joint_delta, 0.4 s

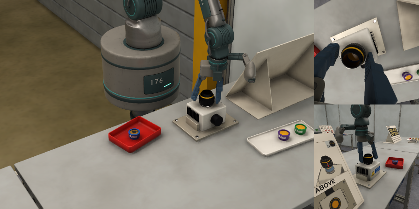R joints -5 31 118 0 31 39, 501 37 110, 0 0 -100, 57 82 0, 68. Torso joints 255. Base. Camera 1738 -910 1082, -73 42 -54, 50 86 -1

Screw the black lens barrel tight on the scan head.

R493493514498493343500 B500500500
